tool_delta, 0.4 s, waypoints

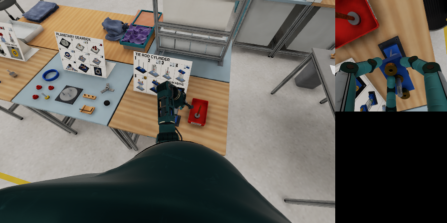R 55 761 450, 1 100 0, -93 1 -36, 42, tips 0 -29 152, 26 15 152, -25 15 153. Base. Camera 1720, 0 87 50, 100 0 0

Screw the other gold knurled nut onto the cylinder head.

R500500501500500500483t500511500i491495500m510494500 B500500500
